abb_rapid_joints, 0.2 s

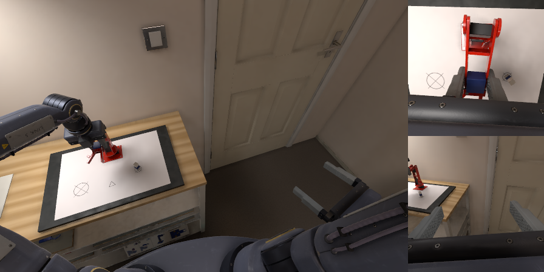R joints 77 -3 -22 140 57 93 13, 231 -336 274, 90 39 -19, 41 -91 9, 110. L joints 37 40 46 90 124 -62 32, 539 295 155, 16 1 -99, 10 -100 1, 32. Torso joints 530. Base. Camera 48 -13 738, 62 -11 -77, -17 -98 0
T_ROB_R: MoveAbsJ [77.2,-2.7,-21.7,139.6,57.3,93.2,13.4], vmax, fine, tool0;
T_ROB_R: g_MoveTo 110.0;
T_ROB_L: MoveAbsJ [37.3,39.8,45.9,90.1,123.7,-62.0,31.9], vmax, fine, tool0;
T_ROB_L: g_MoveTo 32.0;
Set_torso [529.8];
Set_base [0.0,0.0,0.0];

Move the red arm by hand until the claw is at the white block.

T_ROB_L: MoveAbsJ [34.5,37.7,42.8,94.5,120.8,-58.0,45.9], vmax, fine, tool0;
T_ROB_L: g_MoveTo 26.0;
Set_base [-0.1,0.0,0.0];
